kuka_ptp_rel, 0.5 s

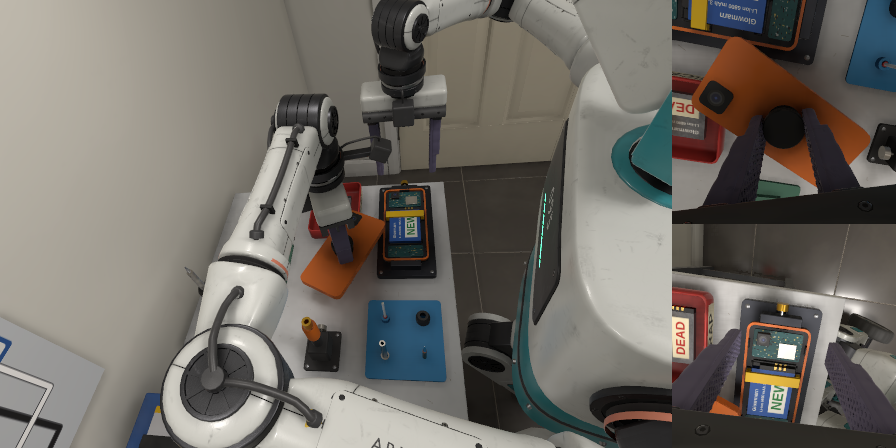R joints 93 57 -75 124 101 -103 -36, 359 -222 96, 0 0 -100, -96 -27 -1, 83. L joints 98 7 -88 88 98 -93 116, 422 -35 75, 0 0 -100, -57 82 0, 37. Torso joints 205. Base. Camera 206 285 601, 36 -53 -77, -92 -36 -18

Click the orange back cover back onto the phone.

R: PTP_REL {A1 -0.69, A2 13.87, A3 2.59, A4 -8.45, A5 -1.62, A6 -4.18, A7 -22.32}
R: GRIP(128.0)
L: PTP_REL {A1 0.90, A2 -14.32, A3 0.29, A4 -4.56, A5 1.25, A6 0.96, A7 25.07}
L: GRIP(26.9)
